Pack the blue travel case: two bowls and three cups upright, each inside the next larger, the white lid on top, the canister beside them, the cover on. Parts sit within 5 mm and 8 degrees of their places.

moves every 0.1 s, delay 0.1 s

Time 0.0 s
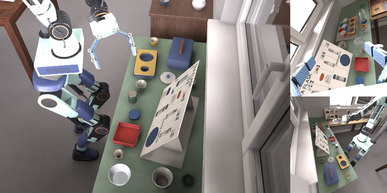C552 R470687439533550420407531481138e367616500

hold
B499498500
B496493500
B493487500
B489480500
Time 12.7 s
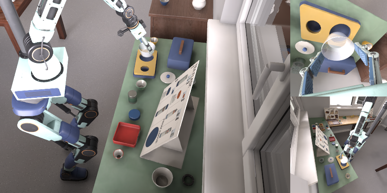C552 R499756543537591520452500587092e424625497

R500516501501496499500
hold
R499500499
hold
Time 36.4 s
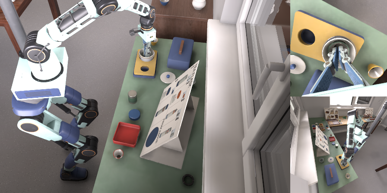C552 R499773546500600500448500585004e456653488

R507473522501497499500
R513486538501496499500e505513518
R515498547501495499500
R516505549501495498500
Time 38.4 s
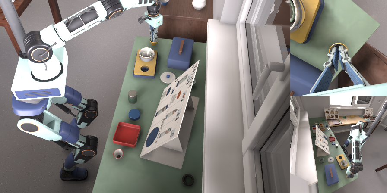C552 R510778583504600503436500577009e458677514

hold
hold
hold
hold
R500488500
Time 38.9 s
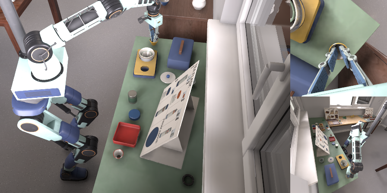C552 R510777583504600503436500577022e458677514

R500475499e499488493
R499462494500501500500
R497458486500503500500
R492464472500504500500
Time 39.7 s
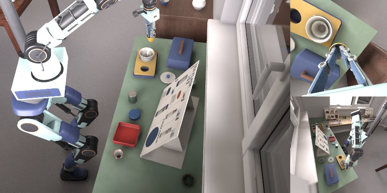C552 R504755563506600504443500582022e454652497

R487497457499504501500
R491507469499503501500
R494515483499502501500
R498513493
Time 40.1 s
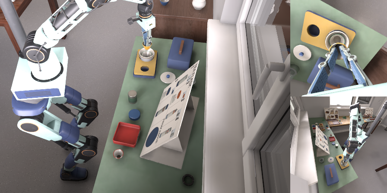C552 R499755547506600503447500585022e449642484

hold
R500500500
hold
hold
R499510501
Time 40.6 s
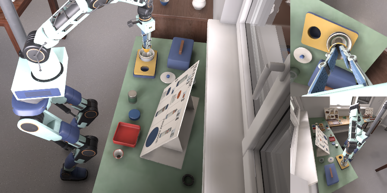C552 R499758546505600502447501585022e450643484

R499521501
R500527501
R500526500
R500520500
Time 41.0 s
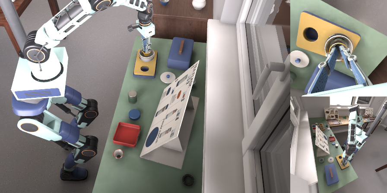C552 R499767546505600502447501585022e452647486

R499514500
R499507501
hold
hold
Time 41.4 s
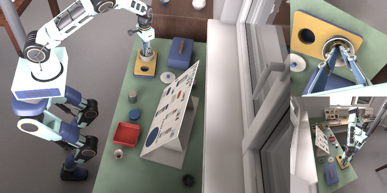C552 R499772546505600502447501585022e454650487

R500499499501500500490
R500500499501500500490
R500500500500500500490
R500500501500500500485
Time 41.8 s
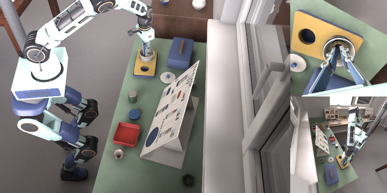C552 R499772546505600503447500585012e454649487

hold
hold
hold
hold
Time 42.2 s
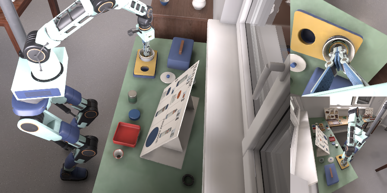C552 R499772546505600503447500585000e454649487

R500484497500501500500
R499470491500502500500e489483487
R494470474500506499500e483476478
R491480458500511499500
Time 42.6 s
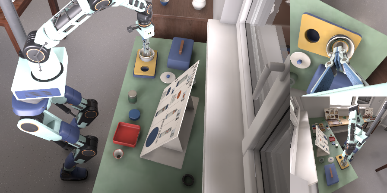C552 R498764543506600503450500586000e452645484

R489489450501512499500
R489496448501512498500
R488500447500513498500
R488501448500513499500
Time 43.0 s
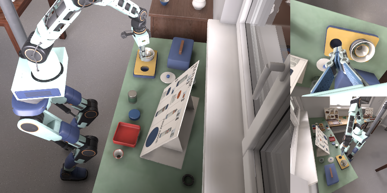C552 R494760520510599503467500594000e441634473

R489501448500513499500
R488501447500513499500e479487480
R488500448500512498500
R488500447500512498500
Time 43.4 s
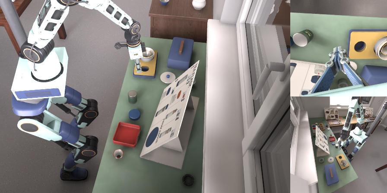C552 R489760497513599502486500599000e431627464

R488500448500513498500
R488501447499513499500
R488501448499513499500
R489501448499513498500
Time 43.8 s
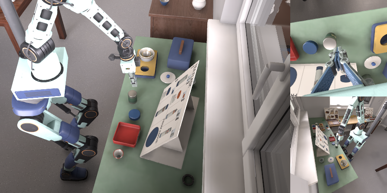C552 R484760473516599499506500600000e422622458

R489500448499512498500
R489500448499512498500
R488501447499513498500e488499483
R488501448499513498500
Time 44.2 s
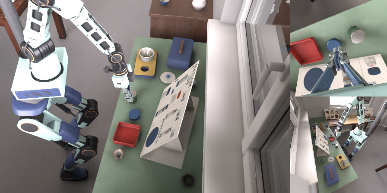C552 R479761449519598495525500597000e416621453

R489500448499513498500
R489500448499513498500
R489500447499513498500
R489500447498512499500
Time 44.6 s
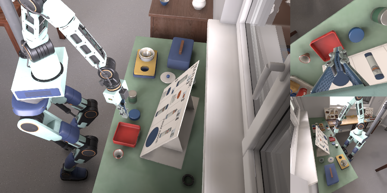C552 R474761426520597491544499590000e411621445

R489501447498513499500
R489502448498513498500
R489503450498512498500
R490506456498511499500
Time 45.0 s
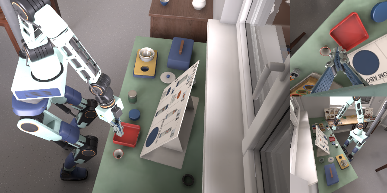C552 R470761402521597485560500580000e408623437

R493513468498509499500
R496517481498507499500
R498511492
R500503498499501500500
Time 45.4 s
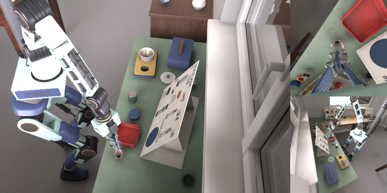C552 R467767389520596481570500572000e411627431

R500500500
hold
hold
hold
R502511499
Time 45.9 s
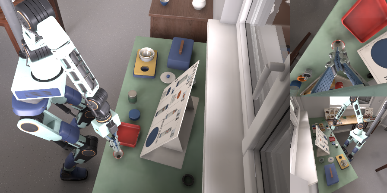C552 R467767389520596480570500572000e412628431

R503522497
R503523497
R502516498500501500520
R501508500
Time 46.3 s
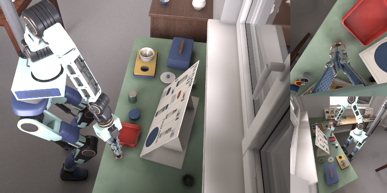C552 R468775388520596481570500572000e417632428

hold
hold
hold
hold
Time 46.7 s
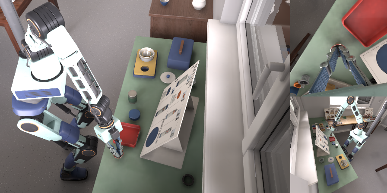C552 R468776388520596480570500571017e419633428

hold
hold
R500489500
R500476501500499500500
R502464508500495500500e471481509
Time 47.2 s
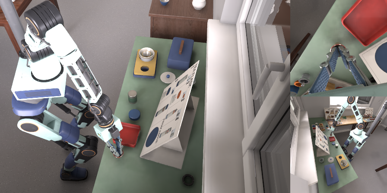C552 R468771388520596480570500572017e416630430

R504461519500491500500e469479514
R507468532500489500500
R509481544500489500500
R511490550501488500500
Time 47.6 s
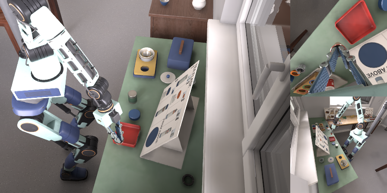C552 R470759399522596483560501580017e407624435

R511495552501487500500
R510498552500488500500
R511498553500488500500
R511498552501488500500
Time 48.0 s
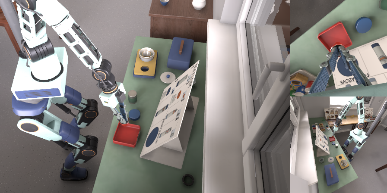C552 R475756422525596486544501590017e407619446

R511498552501488500500
R510498552501488500500
R511497552501487500500e504499511
R511498551501487500500e505500510
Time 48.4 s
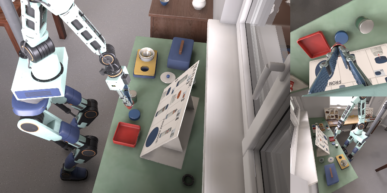C552 R479755446527596492527501596017e409617455

R511499551500488500500e507500511
R511498553500488500500e509501512
R511498552501488500500
R510498551501488500500
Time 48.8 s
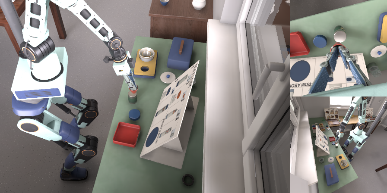C552 R484754469528596497508501600017e411617460

R511498552501488500500
R511498552501488500500
R511498551500488500500
R511498552500487500500
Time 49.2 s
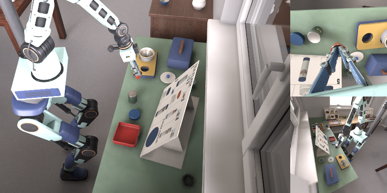C552 R488753492527596502490501600017e417618466

R511497553501487500500
R511498551501488500500
R511498552501488500500e520511509
R511498552501488499500e521512510
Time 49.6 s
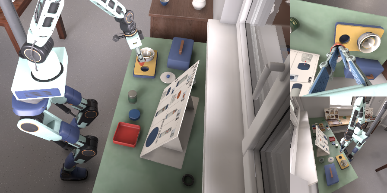C552 R493752516526596507471501596017e425622471

R511498551501488499500e521513512
R510500549500489500500e522515514
R509504544500490500500
R506511531501491499500
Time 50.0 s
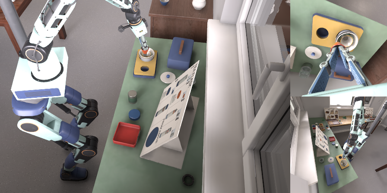C552 R497752538524596511455501589017e435628477

R504517519501493499500
R502512508501496500500
hold
hold
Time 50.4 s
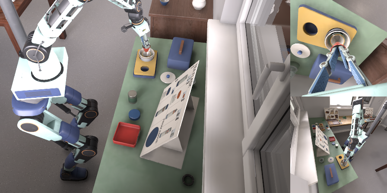C552 R498757546523596514447500585017e441634481

hold
hold
R501510499
R502520499
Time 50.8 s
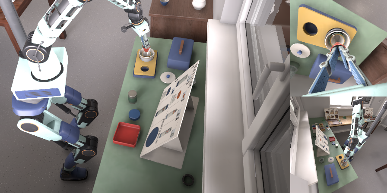C552 R498757546524596515448500585017e441634481

R501524500
R500524501
R499519500
R500513500
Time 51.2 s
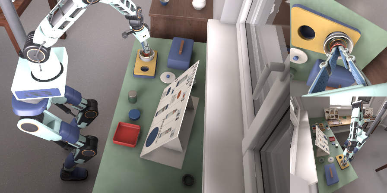C552 R499768546523596514448500585017e445638485

R500506500
R500502500
hold
hold
R500500500500500500490
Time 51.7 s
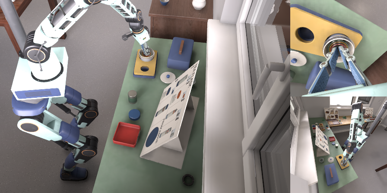C552 R499770546524596514448500585017e446640486

R500500500500500500490
R500500500500500500491
R500500500500500500490
hold
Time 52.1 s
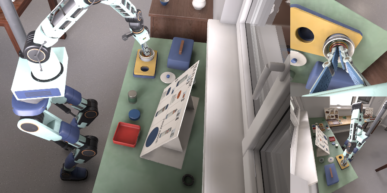C552 R499770546524596514448500585008e446640486

hold
hold
hold
R501485499
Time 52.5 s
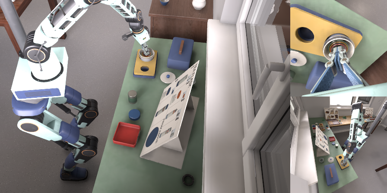C552 R499770546524596514448500585000e446640486

R504472495500501499540
R513474481501505497540
R523484469503508496540e492491481
R530496462503510495533e497496483
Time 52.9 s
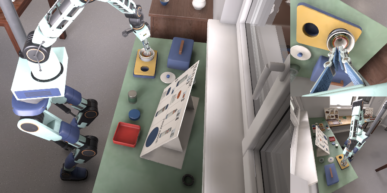C552 R501762542526595514450501587009e442635482

R531505460502510494500e501500490
R530509459502510494500e502502494
R530509459502511494500
R528510462502510494500
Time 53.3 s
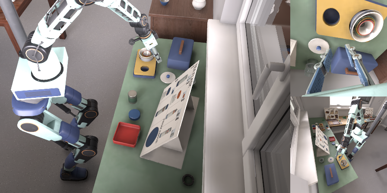C552 R515762525536592514464500593042e442635476

R524512468501509495500
R517517477501508496500
R510519488500506496500
R504512495
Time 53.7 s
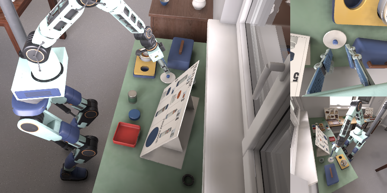C552 R526768510544589511477499597042e445637479

hold
R500500499
R500500501
hold
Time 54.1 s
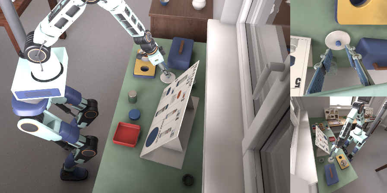C552 R527771509546588509480500598042e445639486

hold
R504510501
R507519502
R506519503
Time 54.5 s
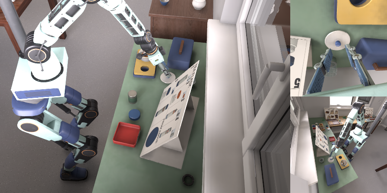C552 R527773509546588509480501598042e446640488

R504513501
R502506500
hold
hold
